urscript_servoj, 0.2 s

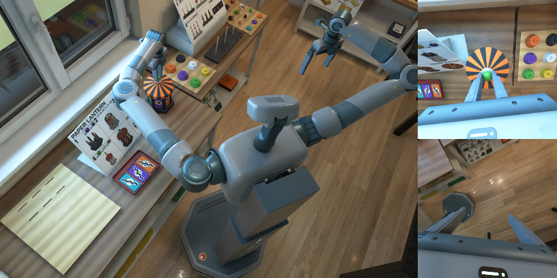R joints 13 112 12 120 -58 100 -148, 360 -484 475, 0 0 -100, 0 -100 0, 128. L joints 91 21 -91 65 -89 90 83, 750 147 238, 0 1 -100, 62 -79 0, 27. Torso joints 735. Base. Camera -291 456 1490, 42 -28 -87, -41 -91 9
servoj([0.2269, 1.9499, 0.2147, 2.0879, -1.0166, 1.7505, -2.5761]) # right
rq_move(0) # right
servoj([1.5906, 0.3626, -1.5847, 1.1407, -1.5572, 1.5712, 1.4433]) # left
rq_move(202) # left
set_torso([0.735])
set_base([0.000, 0.000, 0.0000])

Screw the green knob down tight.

servoj([1.5904, 0.3612, -1.5843, 1.1392, -1.5577, 1.5725, 1.3385]) # left
rq_move(255) # left
set_base([0.000, 0.000, -0.0001])
